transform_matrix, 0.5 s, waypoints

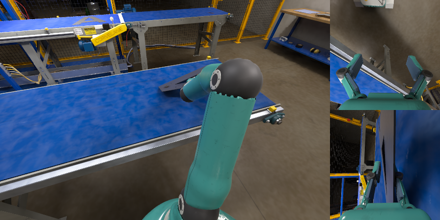R 256 -732 75, 13 -93 -34, -37 27 -89, 20. L 431 148 157, 0 0 -100, 0 100 0, 96. Head -62 45. Camera 99 -73 510, 33 -62 -71, -88 -47 0
right matrix: -0.920 -0.370 0.129 0.256 -0.239 0.270 -0.933 -0.732 0.310 -0.889 -0.337 0.075; gripper: 0.020
left matrix: -1.000 0.000 -0.001 0.431 0.000 1.000 0.000 0.148 0.001 0.000 -1.000 0.157; gripper: 0.096
head: -1.082 0.784

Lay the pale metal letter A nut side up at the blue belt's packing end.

right matrix: -0.928 -0.367 0.064 0.254 -0.238 0.453 -0.859 -0.729 0.286 -0.813 -0.507 0.069; gripper: 0.038
left matrix: -1.000 0.000 0.000 0.431 0.000 1.000 -0.001 0.149 0.000 -0.001 -1.000 0.156
head: -1.076 0.786
